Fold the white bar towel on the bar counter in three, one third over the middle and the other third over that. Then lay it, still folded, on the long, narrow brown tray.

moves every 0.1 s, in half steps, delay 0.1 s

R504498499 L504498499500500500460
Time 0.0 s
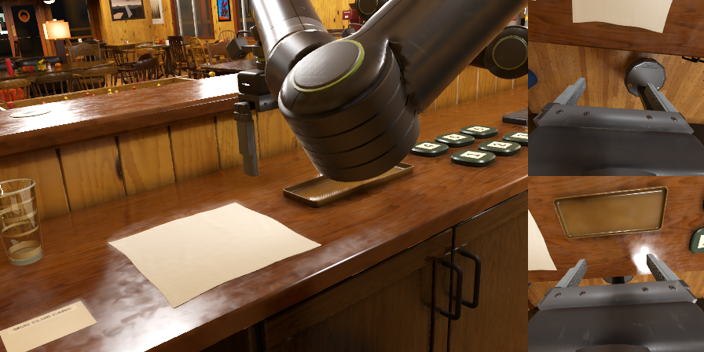C518 R557558526500600500581500559110e614529486 L503553415500600500581500559110e515521347

R510498510 L496504499500492500460
R522498528 L486512501500480500460
R536500552 L474524504500466500500
R549500573 L460534507500452502460
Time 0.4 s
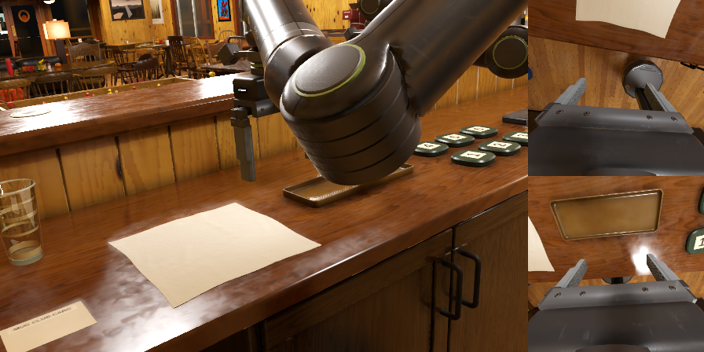C518 R561558532500600500581500559110e616529491 L499556415501600500571500570093e516523348

R557498584 L452540506500446502460
R559498583 L452540506500444502460
R561498581 L452540504500444502462
R562498579 L451540502500444502500
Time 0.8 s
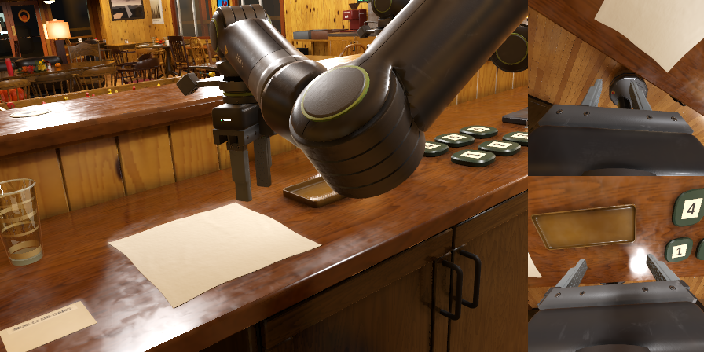C518 R573558550500600500581500559110e625526504 L488566417500600500536500593036e517528352

R564498578 L452540504500442502500
R568498575 L452540504500442502500
R569498575 L452540506500444502500
R571498573 L452540506500444502500
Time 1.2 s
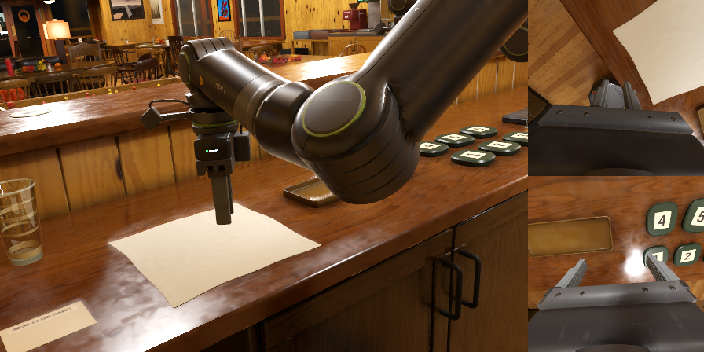C518 R587558567500600500581500559110e635522515 L477575418500600500493500600026e518531358

R573498570 L452540504500444502500
R576498567 L450540505502444502500
R580498565 L450542505500448502500
R581498562 L450546505500458502500
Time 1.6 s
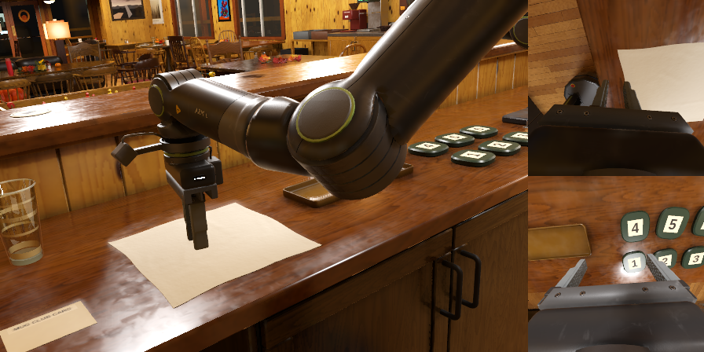C518 R603558583500600500581500559110e645517524 L465585419501600500453501588026e516533366

R568498551 L458544505500474502500
R549498536 L468534505500488502500
R529498518 L482520504
hold
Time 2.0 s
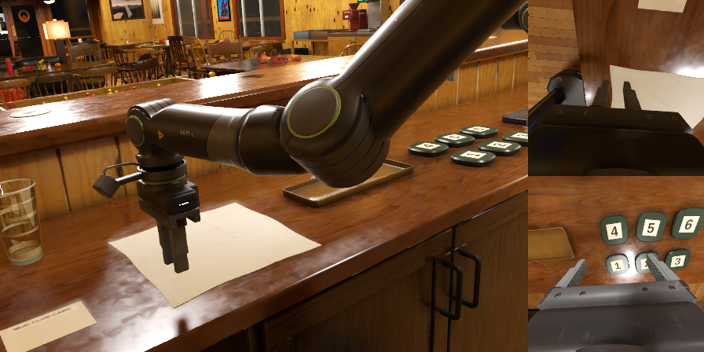C518 R613558592500600500581500559110e651513528 L458593420501600500442500581026e515533374

hold
hold
R503500497
hold
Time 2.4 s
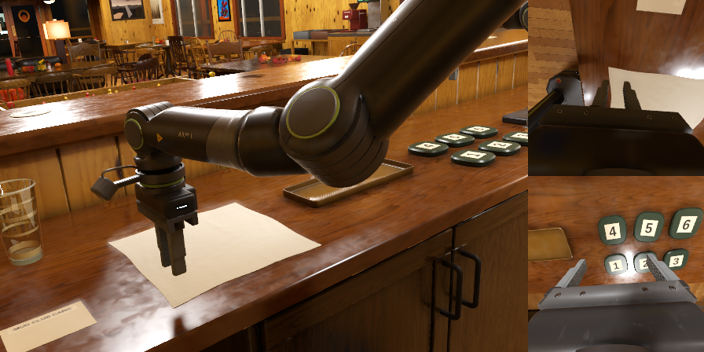C518 R614558592500600500581500559110e651513528 L458593420500600500442500581026e515533374

hold
L504496499
hold
L503496497
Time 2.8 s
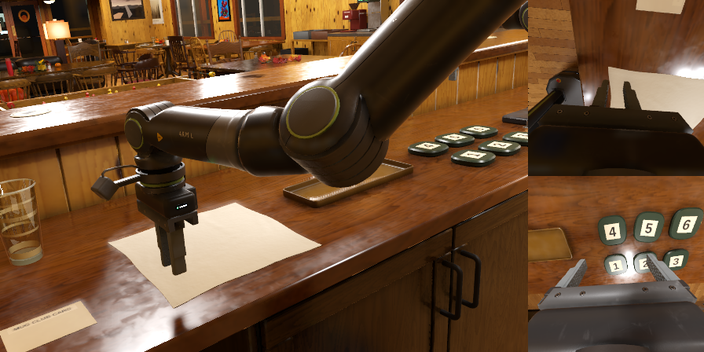C518 R614558592500600500581500559110e651513528 L458593420500600500442500582026e515533374

L504496499
hold
R503500497 L504500499
R503510497e492504502 L502508500e498512509
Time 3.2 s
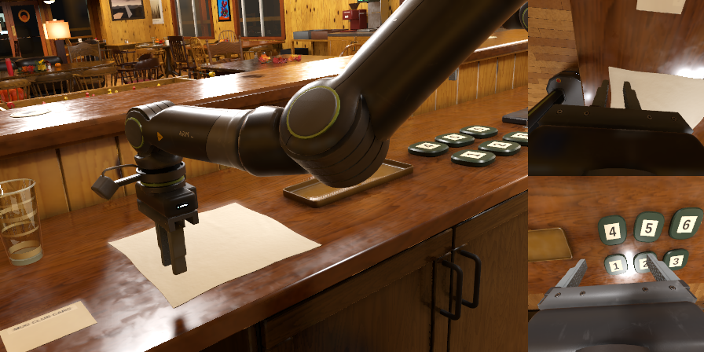C518 R614558592500600500581500559110e651513528 L458593420500600500442500582026e515533374

R503526497e494520501 L502524500e498526509
R503536497e495530503 L502534500e498538509
R504532499e493528504 L502532500e498536509
R504522499e493516504 L504520499e498524509
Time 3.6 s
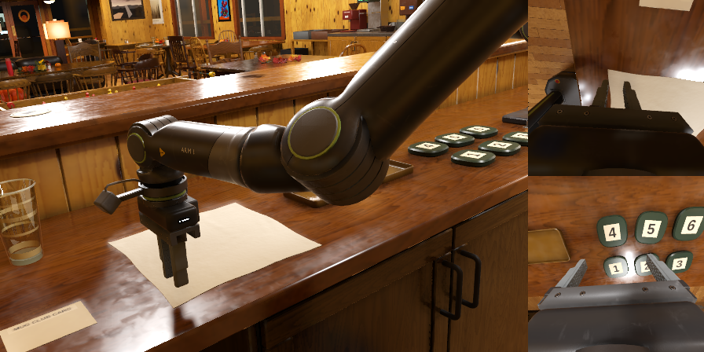C518 R614565592500600500581500559110e651520528 L458600420500600500442500582026e515540374

R503506497 L503506497
hold
hold
hold
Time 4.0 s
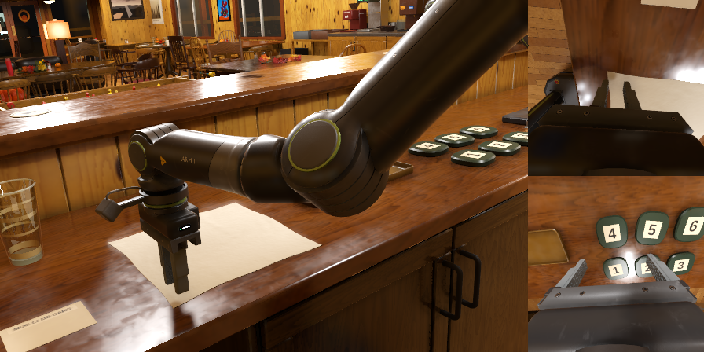C518 R614566592500600500581500559110e651521528 L458601420500600500442500582026e515541373

hold
L502500502
L502504500
L502506500
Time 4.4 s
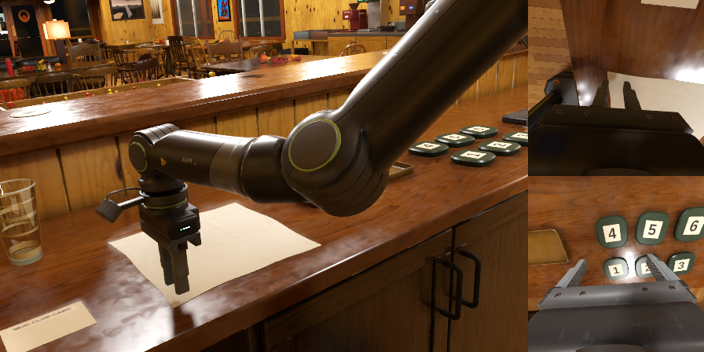C518 R614566592500600500581500559110e651521528 L458602420500600500442500582026e515541374

L502508500
L502508500
L502508500
L502510500
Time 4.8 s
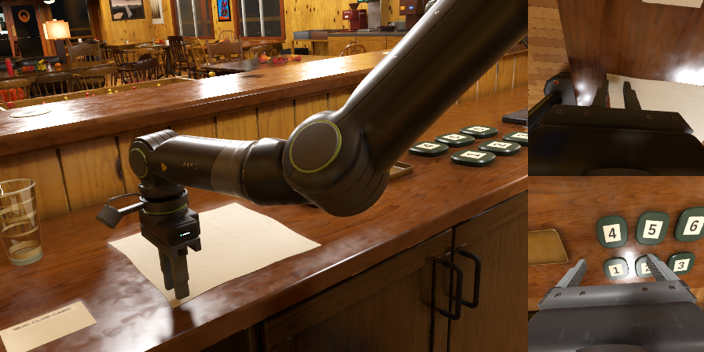C518 R614566592500600500581500559110e651521528 L457604420500600500442500582026e515542375

L504510499
L504508499
L502508498
L502508498
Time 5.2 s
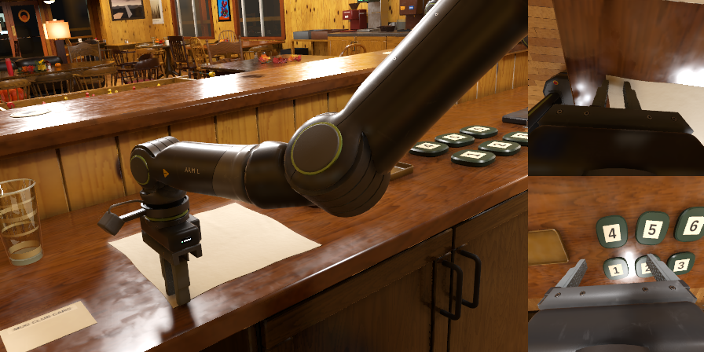C518 R614566592500600500581500559110e651521528 L457607421500600500442500582026e516542376

L504498499
hold
hold
L502498498
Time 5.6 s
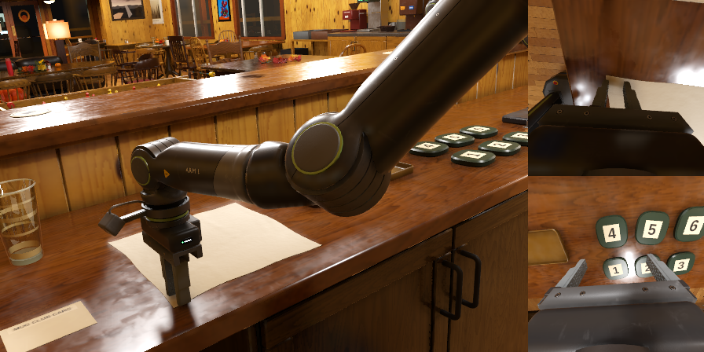C518 R614566592500600500581500559110e651521528 L458606421500600500442500582026e516542376

hold
hold
L502500498
L502504498
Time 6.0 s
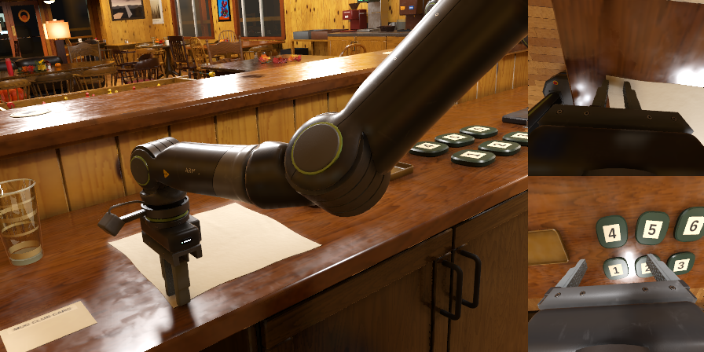C518 R614566592500600500581500559110e651521528 L457607421500600500442500582026e516542376

hold
hold
hold
hold
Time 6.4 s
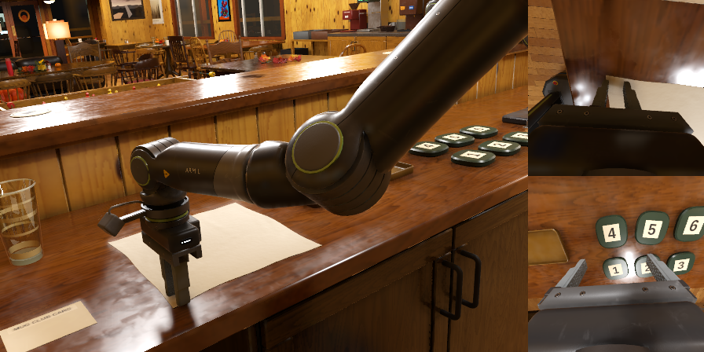C518 R614566592500600500581500559110e651521528 L457607421500600500442500582026e516542376

L502504500500500500490
L502504500500500500490
L500504502500500500490
hold
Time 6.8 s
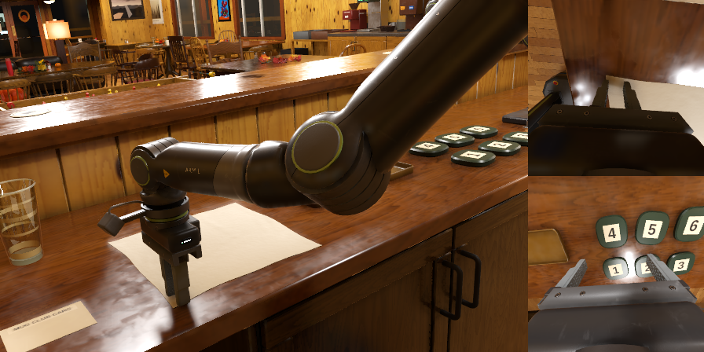C518 R614566592500600500581500559110e651521528 L457607421500600500442500581026e516542377

L500504502
L502504502500500500492
L502504502500500500492
L500500502500500502492
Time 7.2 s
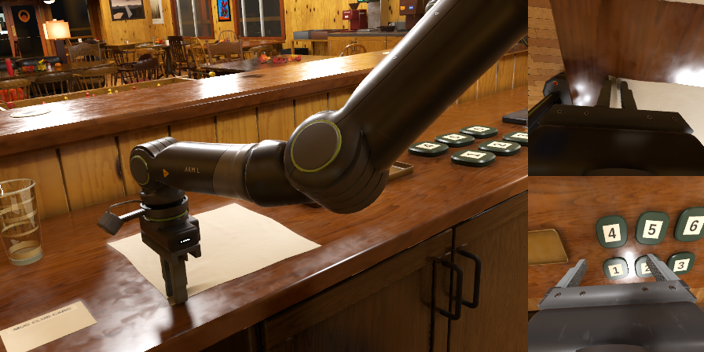C518 R614566592500600500581500559110e651521528 L457607421500600499442500581017e515542377

L502488502499504504500
L504470501496506509495
L500448508493510516500
L496436519492512520500
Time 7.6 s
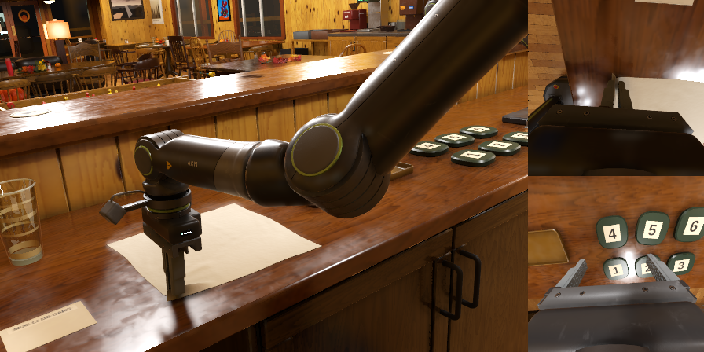C518 R613566592500600500581500559110e651521528 L457601422493600497446499584007e516543375

L487436534491514523500
L479446545489514523500
L473460555489514523500
L468470558489514523500
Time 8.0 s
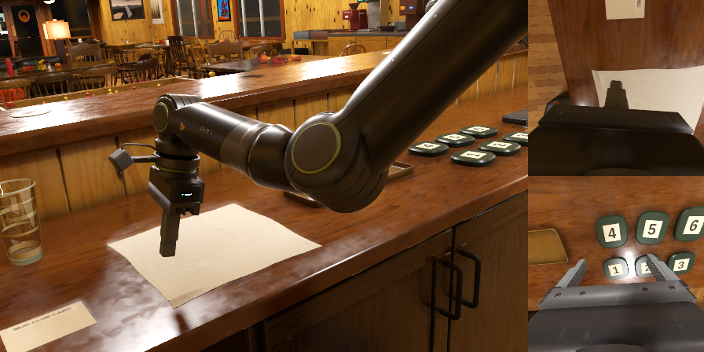C518 R614566592500600500581500559110e651521528 L452589432475596491456497590000e516543383

L461484558489516523500
L457500554489516525500
L455518547489514525500
L456532540489514525500
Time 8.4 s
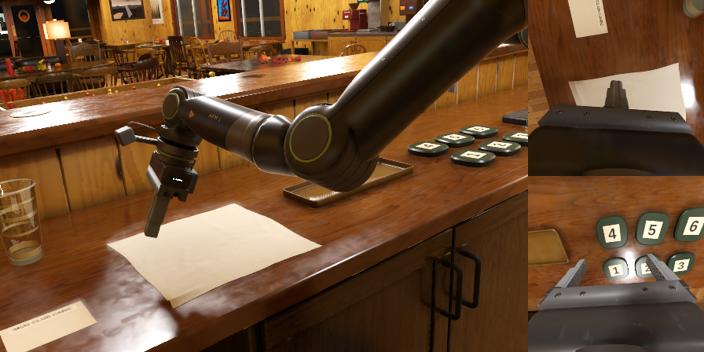C518 R614566592500600500581500559110e651521528 L442590444458590486466498594000e517542398

L461546529491514523500
L469554517492512520500
L479546505497508513500
L491534498
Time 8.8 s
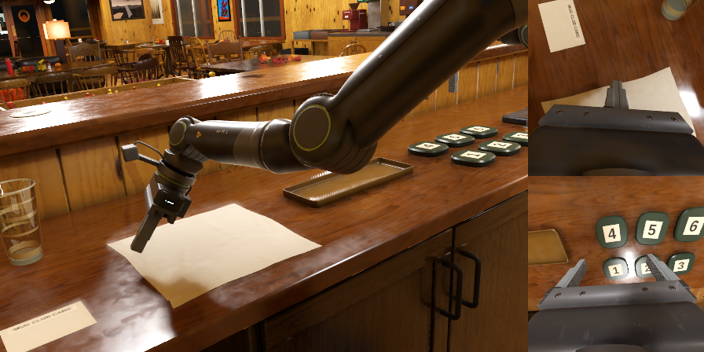C518 R614566592500600500581500559110e651521528 L435600449445582485475500597000e519541408

L497516497
hold
L503498497
hold
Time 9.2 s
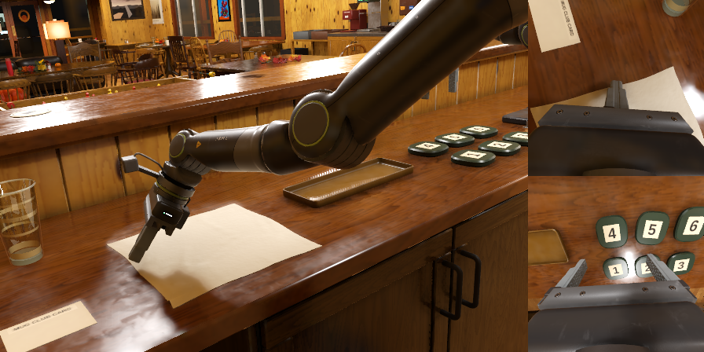C518 R614566592500600500581500559110e651521528 L434603449444582486475500597000e519541409

hold
hold
L503498495
L503498493
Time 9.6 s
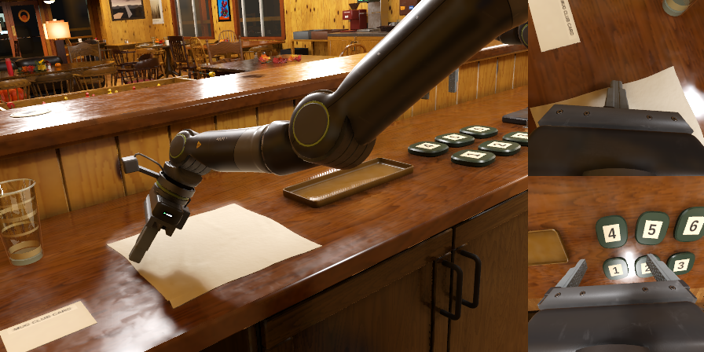C518 R614566592500600500581500559110e651521528 L434603449444582486475500597000e519541409

hold
hold
hold
L503484497500500500526
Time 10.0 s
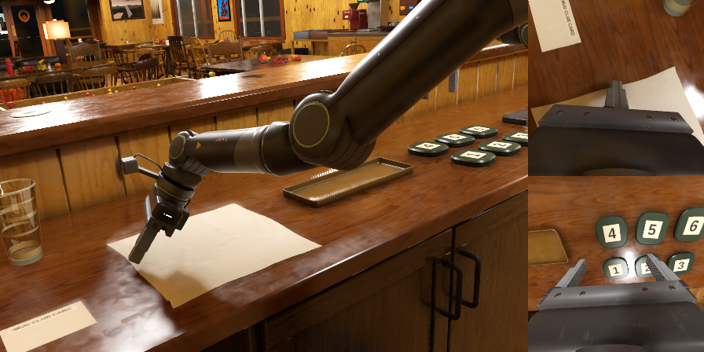C518 R614566592500600500581500559110e651521528 L434603448444582486475500597000e519541409

L505470497
L512458487503496493500
L519456475507490486500
L534472458513484475500
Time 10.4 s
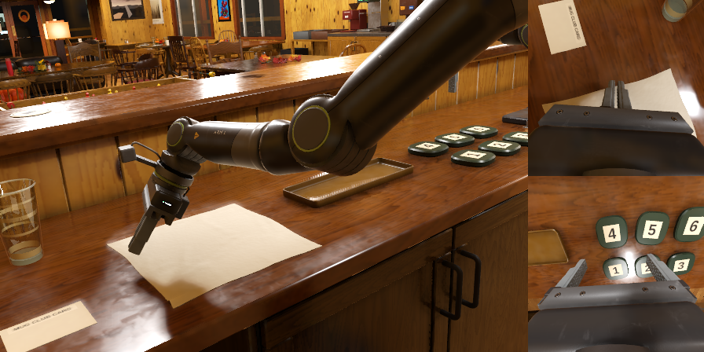C518 R614566592500600500581500559110e651521528 L436595446449585486472499596019e518542403

L548492440517478464500
L553500435518474459500
L555500435520472459500
L556500437519474457500
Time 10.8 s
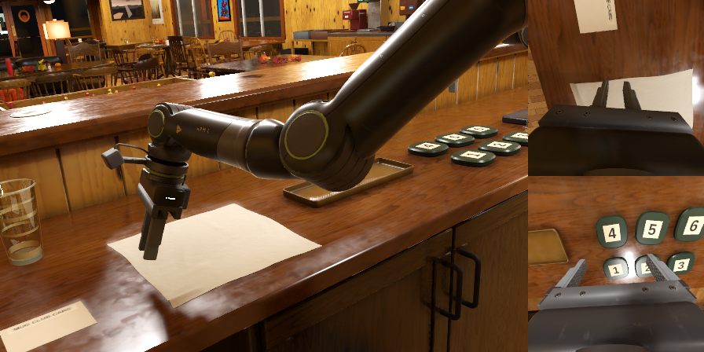C518 R614566592500600500581500559110e651521528 L446595433477597492454497589026e514541388

L554502439518476459500
L546520449514482470500
L539540461509488484500
L527548474
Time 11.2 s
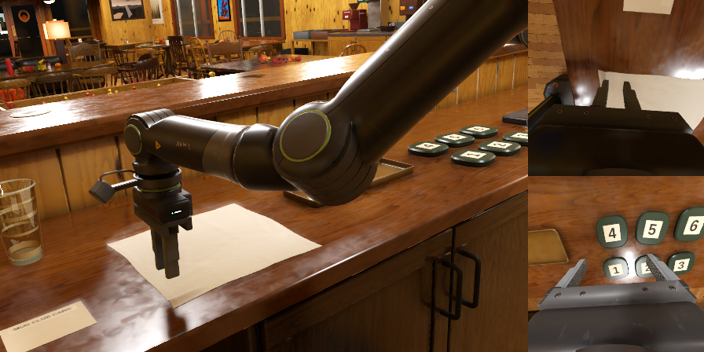C518 R614566591500600500581500559110e651521528 L456599422499600500442499582026e514540375

L517544484
L510532492500500498500
L505518497
L502506500
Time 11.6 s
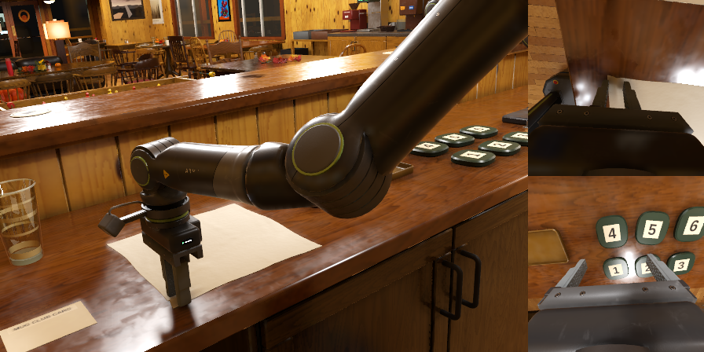C518 R614566592500600500581500559110e651521528 L458607420500600500442500581026e516542375

hold
hold
hold
L502504500500500500490
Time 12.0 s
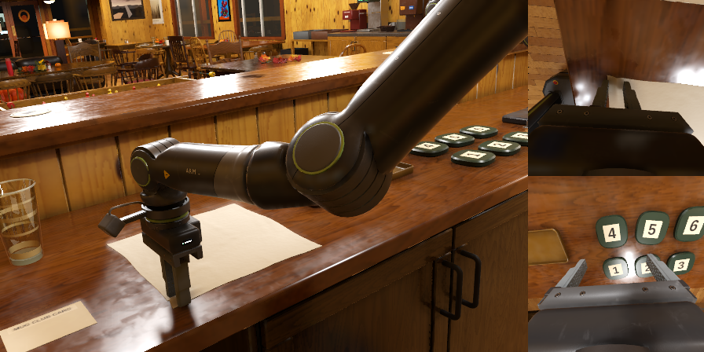C518 R614566592500600500581500559110e651521528 L458607420500600500442500581026e516542375

L502504500500500500490
L502504500500500500490
hold
L502504498500500500492
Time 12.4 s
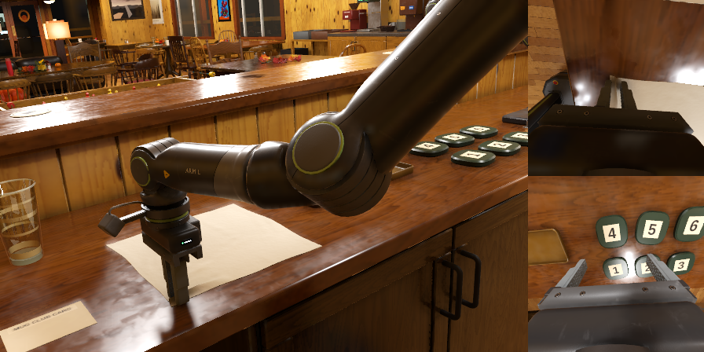C518 R614566592500600500581500559110e651521528 L458607420500600500442500581016e516542376

L502504498500500500492
L502504498500500500492
hold
L503504497500500500493
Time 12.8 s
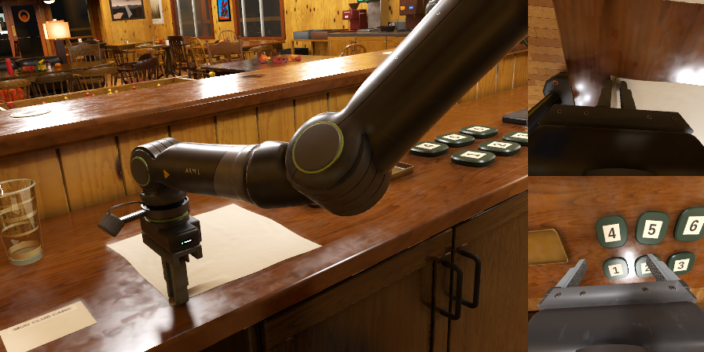C518 R614566592500600500581500559110e651521528 L458607420500600500442500582008e516542376

L503504497
hold
hold
hold
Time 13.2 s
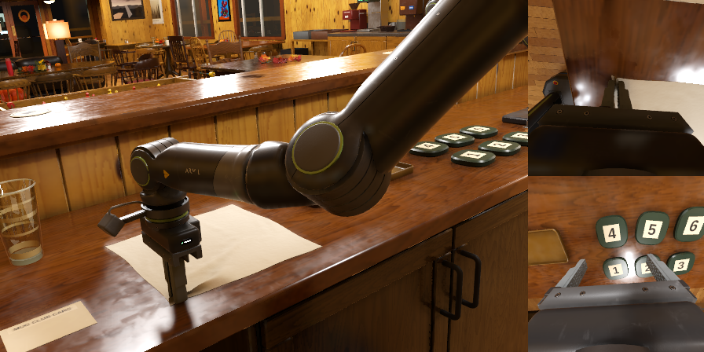C518 R614566592500600500581500559110e651521528 L458607420500600500442500582006e516542376

hold
hold
hold
hold
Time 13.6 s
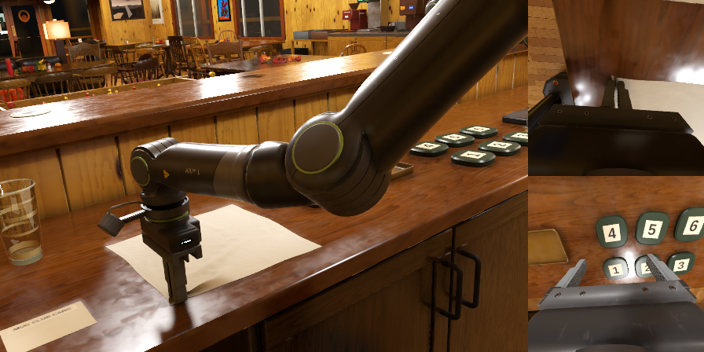C518 R614566592500600500581500559110e651521528 L458607420500600500442500582006e516542376

hold
hold
hold
hold
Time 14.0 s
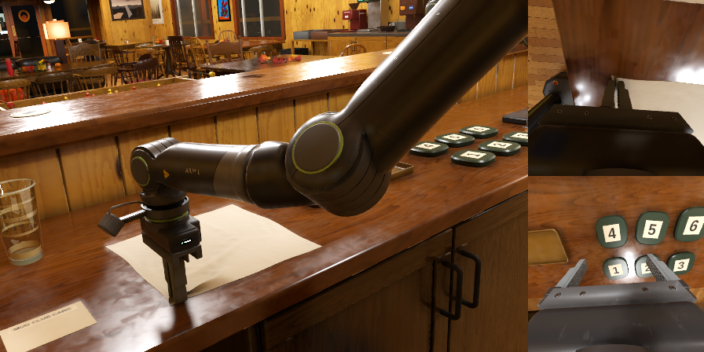C518 R614566592500600500581500559110e651521528 L458607420500600500442500582006e516542376

hold
hold
hold
hold
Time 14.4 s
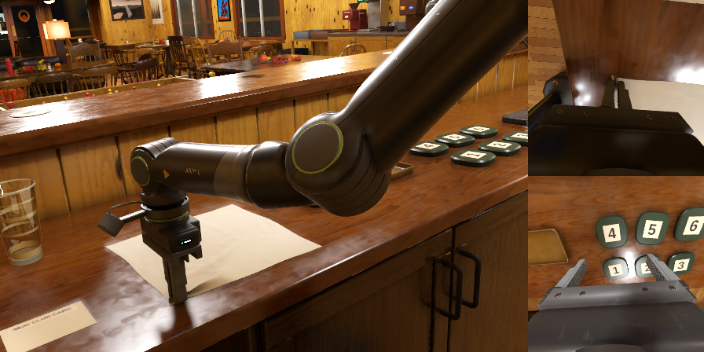C518 R614566592500600500581500559110e651521528 L458607420500600500442500582006e516542376

hold
hold
hold
hold
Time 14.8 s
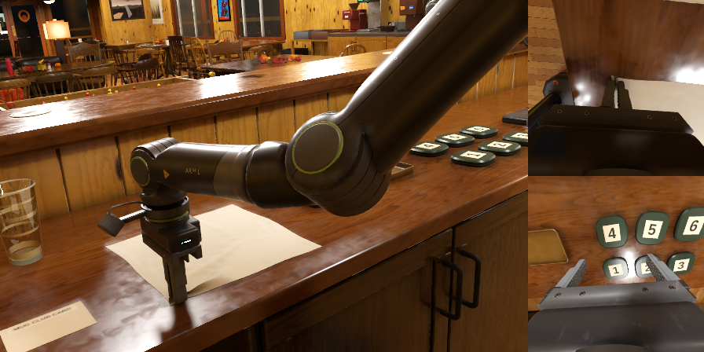C518 R614566592500600500581500559110e651521528 L458607420500600500442500582006e516542376

hold
hold
hold
hold
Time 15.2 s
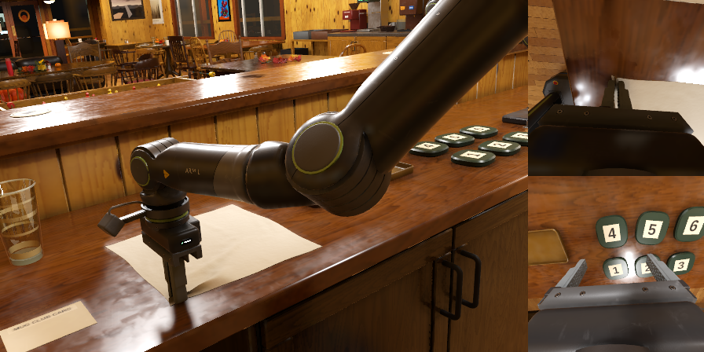C518 R614566592500600500581500559110e651521528 L458607420500600500442500582006e516542376

hold
hold
hold
hold
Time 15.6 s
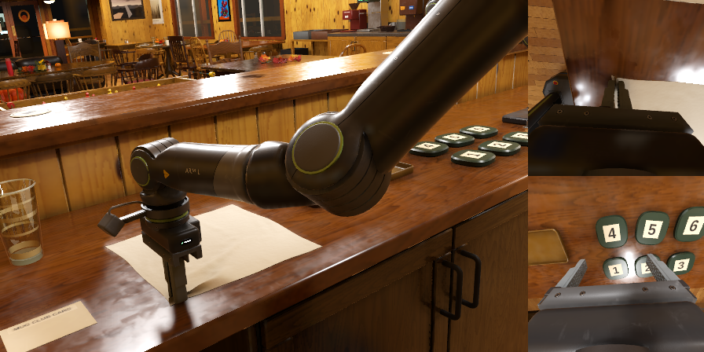C518 R614566592500600500581500559110e651521528 L458607420500600500442500582006e516542376

hold
hold
hold
hold
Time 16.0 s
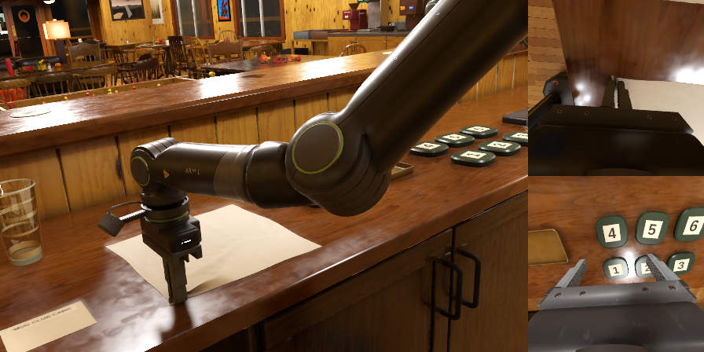C518 R614566592500600500581500559110e651521528 L458607420500600500442500582006e516542376

hold
hold
hold
hold
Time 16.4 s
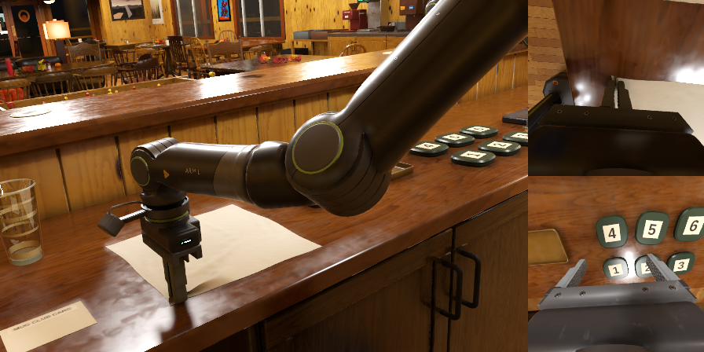C518 R614566592500600500581500559110e651521528 L458607420500600500442500582006e516542376

hold
hold
hold
hold
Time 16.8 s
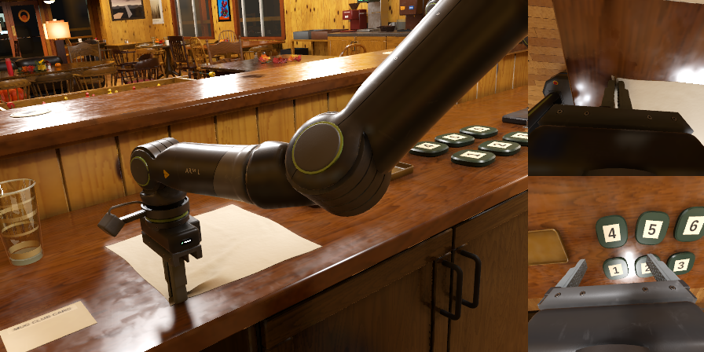C518 R614566592500600500581500559110e651521528 L458607420500600500442500582006e516542376

hold
hold
hold
L502504500
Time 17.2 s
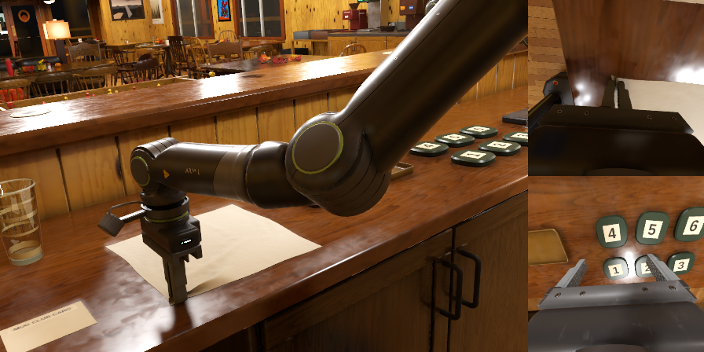C518 R614566592500600500581500559110e651521528 L458607420500600500442500582006e516542376

hold
L502504500
L502504500500498500495
L500504500
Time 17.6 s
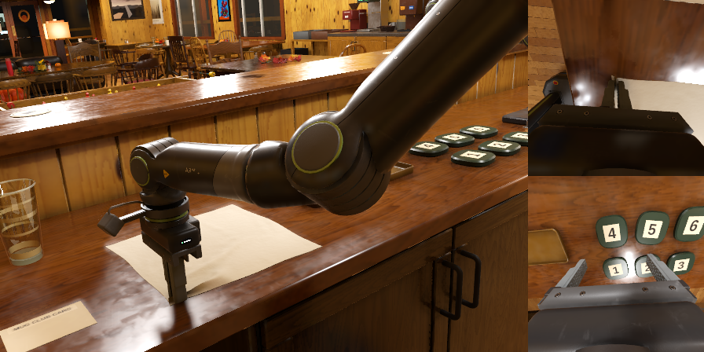C518 R614566592500600500581500559110e651521528 L457607421500600500442500581005e516542376

hold
hold
hold
hold
